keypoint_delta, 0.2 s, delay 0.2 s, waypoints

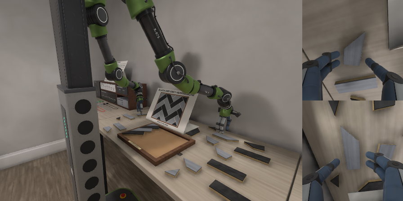R 451 370 831, -1 100 0, -80 -1 -60, 60, tips 0 -39 145, 12 39 146, -12 39 146. L -109 392 1305, -1 100 3, 34 3 -94, 59, tips 0 39 146, 12 -38 146, -12 -37 146. Base. Camera 1235, 0 21 98, 100 1 0

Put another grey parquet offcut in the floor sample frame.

R499501500504499503498500496t500500500i500501500m500501500 L502520501501501498499499506t500500500i500500500m500500500 B500500501
